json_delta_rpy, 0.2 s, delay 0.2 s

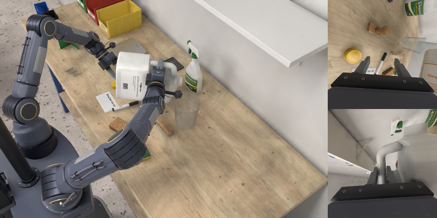R 607 12 343, 64 77 1, -9 8 -99, 24. L 544 294 96, 26 -69 -67, 23 -63 74, 70. Camera 70 -844 1218, 36 56 -75, 83 -55 -1

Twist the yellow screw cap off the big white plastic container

{"right": {"position": {"x": 0.1, "y": 0.0, "z": 0.1}, "rotation": {"roll": 0.1, "pitch": 0.7, "yaw": 0.3}, "grip": 0.00}, "left": {"position": {"x": -0.3, "y": 0.2, "z": 0.1}}}
